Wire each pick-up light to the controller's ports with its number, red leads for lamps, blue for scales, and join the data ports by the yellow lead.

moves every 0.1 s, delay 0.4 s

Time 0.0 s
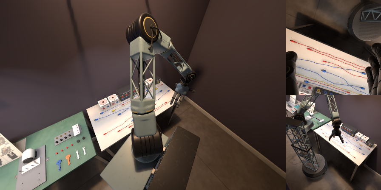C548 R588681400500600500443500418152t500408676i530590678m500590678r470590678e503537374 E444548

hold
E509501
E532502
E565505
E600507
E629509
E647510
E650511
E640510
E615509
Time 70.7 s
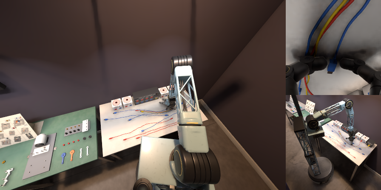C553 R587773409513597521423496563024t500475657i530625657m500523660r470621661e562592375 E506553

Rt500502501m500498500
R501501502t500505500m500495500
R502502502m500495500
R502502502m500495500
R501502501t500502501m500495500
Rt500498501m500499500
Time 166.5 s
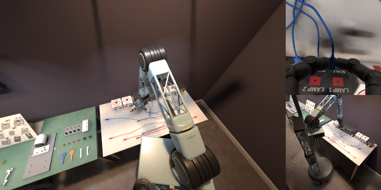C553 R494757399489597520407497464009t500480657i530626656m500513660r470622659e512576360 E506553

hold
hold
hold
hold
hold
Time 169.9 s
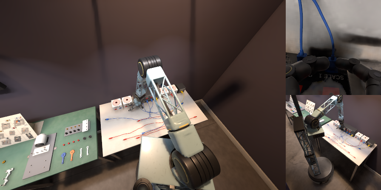C553 R488766411487597521410497457009t500480657i530626656m500513660r470623658e513588366 E506553

R500500498r500506494
hold
Rr500506494
R500500499500500500500r500501499
Rr500497503
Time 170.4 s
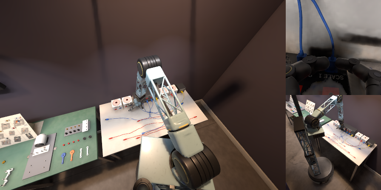C553 R488766410487597521409497458009t500480657i530626656m500513660r470626656e513588365 E506553

hold
Rt500509496m500485492r500499501
Rt500500499m500499500r500503497
R500500499501500500500t500499500m500500501r500503497
R500500499m500500499
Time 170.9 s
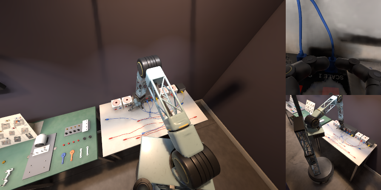C553 R488766410487597521409497458009t500480657i530626656m500513660r470629653e513588365 E506553

R500500499501500501500t500499499m500500499
Rm500501499
Rt500496499m500505499
R501499500501500500500t500491501m500511499r500497503
R501494497501498500500t500488503i500499501m500512500r500496504
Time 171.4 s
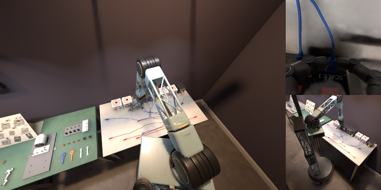C553 R488766410487597522409497458013t500478658i530626656m500515661r470631651e512587365 E506553

R503487493500495500500t500488503m500508501r500495505
R505481488500490500500t500492501m500503501
R506480483499483500500t500501499
R505483478499478500500t500505499
R505486474498475499500t500506500
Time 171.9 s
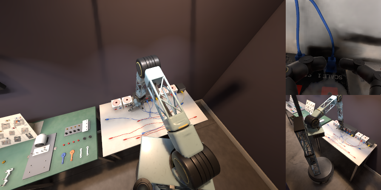C553 R488764409486596523410497457032t500470658i530625656m500525660r470628654e513585364 E506553

R504490470498473499500t500504500
R503493468498472499500
R503497468498473499500
R503498468499473498500
R503500467499473498500
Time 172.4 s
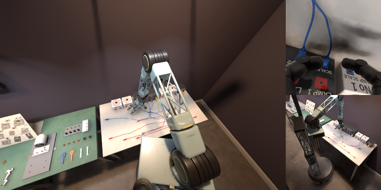C553 R490756398480597516429497429033t500470658i530625657m500527661r470625656e524576364 E506553

R502501467499473498500
R503503468499473498500
R503504468499473498500
R503506468499473498500
R502509468499473498500
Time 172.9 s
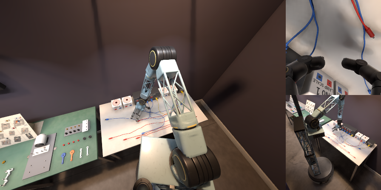C553 R492754382478598505470498405032t500471658i530625657m500527661r470625656e530574365 E506553

R502513472499474498500
R501518478500476499500
R501521486500479499500
R501522492500485499500
R501517497500491499500
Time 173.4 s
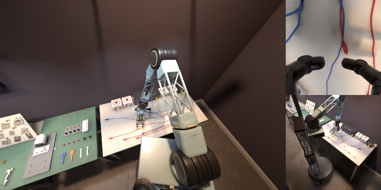C553 R493757366482598494517497402032t500471658i530625657m500527661r470625656e529576366 E506553

hold
hold
R500500500
hold
Rm500498500
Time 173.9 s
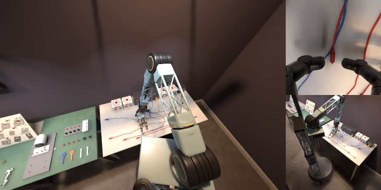C553 R493767360485598490544497410032t500471658i530625657m500527661r470625656e526585369 E506553

R499501500500499500500t500504500m500494500
R498502499
R497504499500497500500t500504500
R496506499499496500500t500499499m500499499r500499501e507509505
R496508499499496499500t500502499i500497502m500495498r500498502e509511506
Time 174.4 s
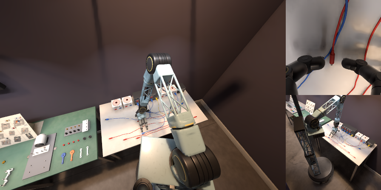C553 R493767360486598490544497410031t500472658i530625657m500526661r470625656e526585369 E506553

R496508498499497499500t500499500i500499500m500500499r500499500e508512506
R497507498m500499500e504510504
R499505499500499500500t500502500i500502499m500502501r500501499e500505502
R502503497500496500500i500501500r500503497e498501500
R505501494500492500500r500503497
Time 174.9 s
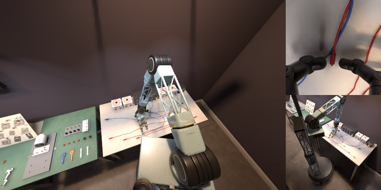C553 R491770359487598488549496413021t500475657i530623658m500519659r470624657e528589371 E506553

R506500491500490500500i500499500r500505496
R507500491500490500500t500501500r500503497
R507500491500490500500i500501499
R507500491500490500500r500504496
R506500492500491500500
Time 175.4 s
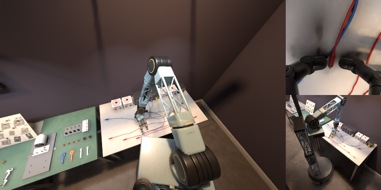C553 R492772358488598487556496417021t500476658i530624657m500520660r470620661e529591371 E506553

R506500494500493500500r500505496
R505502498500495500500r500505496
R504503501500496501500t500501500r500504496
R502503502r500501499
Rr500502498
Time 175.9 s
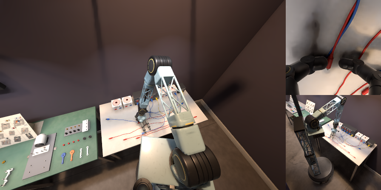C553 R495772354490598485569496427021t500477658i530625656m500521660r470621661e528590371 E506553

Rt500500501
R501502500t500499502
hold
hold
R500499499
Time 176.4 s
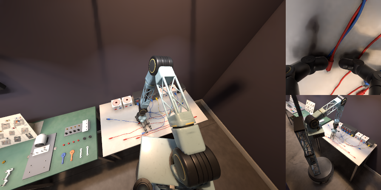C553 R496772354490598485572497431019t500478657i530625656m500521660r470623659e530591372 E506553

R499496499
R500496497t500498502
R502498494t500499501
R503500491500499500500t500500499
R504500490
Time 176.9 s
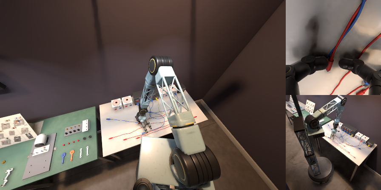C553 R496771353490598485572497431020t500477658i530625656m500521660r470623659e530590372 E506553

R505500490
R505500492
R503502496500499499500
R502504500
hold
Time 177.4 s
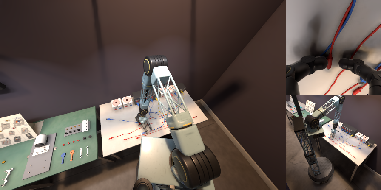C553 R498771350490598485573497431020t500477658i530625656m500521660r470623659e518588367 E506553

hold
hold
hold
hold
hold
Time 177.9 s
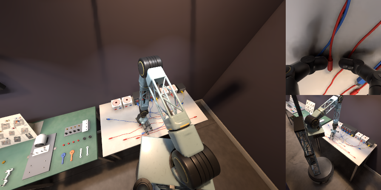C553 R499772349491598485573496432020t500477658i530625656m500521660r470623659e514588366 E506553

R498501502t500503500m500497500r500502498
R497502504t500505500m500495500
R498503504m500495500
Rt500504500m500495500
R500502500m500495500
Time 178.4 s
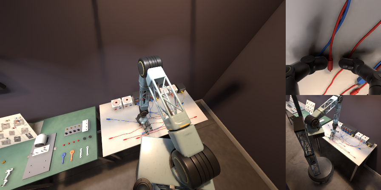C553 R499772349491598485573496432020t500477658i530625656m500520660r470623659e515588366 E506553

Rt500503501m500495500
Rt500503501m500495500
R501503499t500502499i500498502m500494497r500502498
Rt500509495i500493506m500483490r500499501
Rt500516490m500474482r500495504
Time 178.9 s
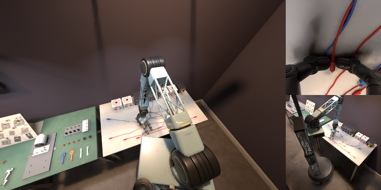C553 R498773350491598485573496432007t500482657i530626656m500513660r470622659e518589368 E506553

Rt500517490i500493506m500473481r500492506
Ri500493506m500474482r500492506
R500502501t500517490i500493506m500473481r500492506
Ri500493506r500492505
Rr500492505
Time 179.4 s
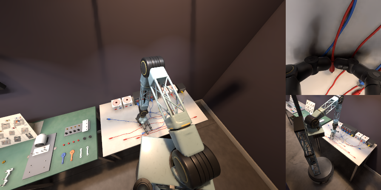C553 R498773350492598485573496432003t500484657i530624657m500510659r470617664e518590368 E506553

hold
Rt500518490i500492506r500492505
hold
Ri500504496r500514489
Rm500472480
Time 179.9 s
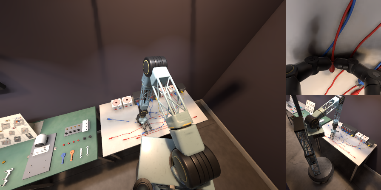C553 R498773349493598484574495432003t500484657i530622659m500510659r470610668e522590369 E506553

Rr500514489
Rr500508493
hold
hold
hold
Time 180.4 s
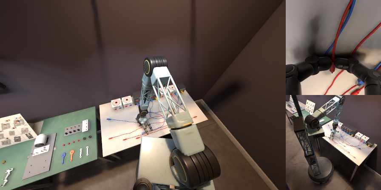C553 R498773350492598484573496432003t500485657i530625656m500511660r470622659e520590369 E506553

hold
hold
hold
R499496501500502500500
R500490502499504500500
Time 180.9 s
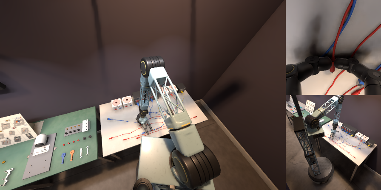C553 R498773350491598485573496432003t500485657i530626656m500511660r470626656e517589368 E506553

R501484502499507499500
R504482504498510498500
R501482504497514498500
R501484507496517498500
R503484510496518498500
R504484513496518498500
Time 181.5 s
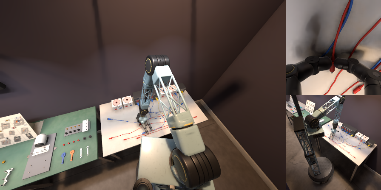C553 R498767351491598485567494426003t500485657i530626656m500511660r470626656e528586370 E506553

R504486514495519498500
R504488516495519498500
R505489517495518498500
R504489518495518499500
R505490517495518499500
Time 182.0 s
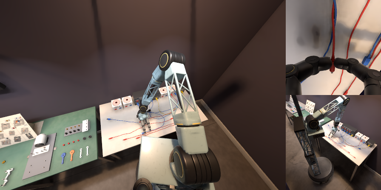C553 R499760355490598482544488411003t500485657i530626656m500511660r470626656e551584373 E506553

R505491519495519500500
R504492519495518500500
R505492519495518500500
R505492519495518500500
R505493519496519501500
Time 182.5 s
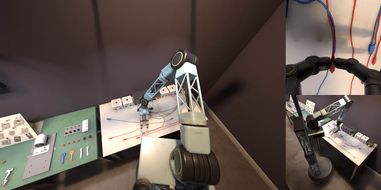C553 R501754364486596477513478403003t500485657i530626656m500511660r470626656e567586373 E506553

R504493519496519501500
R505493519495519501500
R504493520495518502500
R504494520496518503500
R505495521496518503500
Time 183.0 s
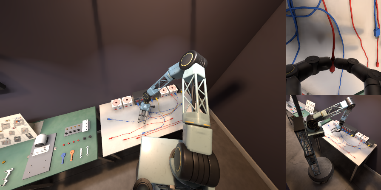C553 R503750374478594475481470406003t500485657i530626656m500511660r470626656e580588372 E506553

R504495520496518503500
R504496520496518503500
R504497520496519503500
R503498521496519503500
R503499522497519503500
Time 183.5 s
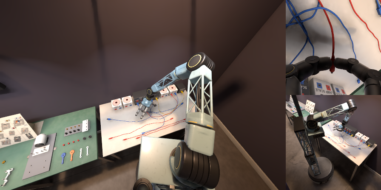C553 R505747384467591476454462420003t500485657i530626656m500511660r470626656e591591370 E506553

R502501521497518504500
R501503520497518504500
R501506519498518505500
R499508517498518505500
R499511514498516504500
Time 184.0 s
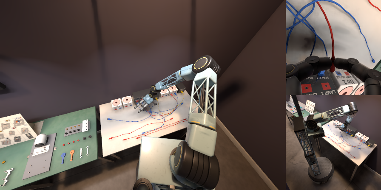C553 R506746395456588482433455442003t500485657i530626656m500511660r470626656e599595368 E506553

R498510513499513503500
R497511511500510502500
R497511509500507502500
R499507505500504501500
hold
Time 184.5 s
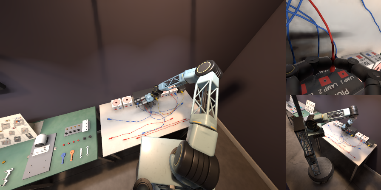C553 R505749404446584492422447466003t500485657i530626656m500511660r470626656e605603368 E506553

hold
hold
R500500500
hold
hold
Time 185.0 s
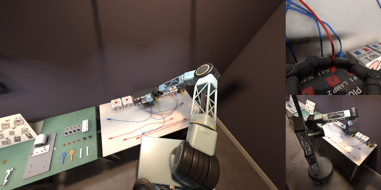C553 R505753407444583497421446473003t500485657i530626656m500511660r470626656e606606368 E506553

R499500500
hold
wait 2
R498498504499499500500
R497497509498498500500
R496497511498498500500
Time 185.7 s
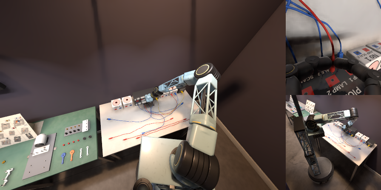C553 R504753407444583497421446473003t500485657i530626656m500511660r470626656e605606368 E506553

R496498509
R497498507
R498499506
R498500506
R498500506
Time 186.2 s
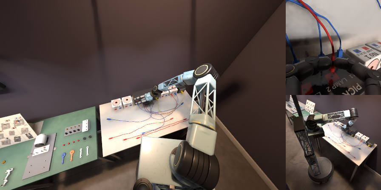C553 R503752411444583494421445472003t500485657i530626656m500511660r470626656e604607369 E506553

R498500505
R498500505
hold
hold
hold
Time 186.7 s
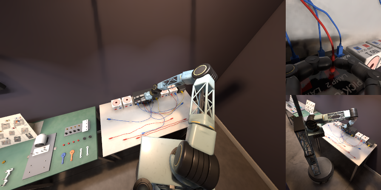C553 R502752413444583494421445472003t500485657i530626656m500511660r470626656e603608370 E506553

R499499504
R499499506
R499499508
R498499510
R497499511500500499500
R497499511
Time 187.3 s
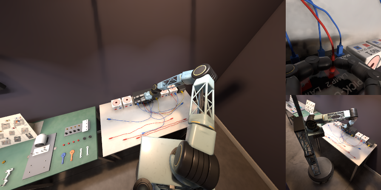C553 R502752414444583494421445472003t500485657i530626656m500511660r470626656e602609370 E506553

R497499511
R497499511
R497499511
hold
R498500508
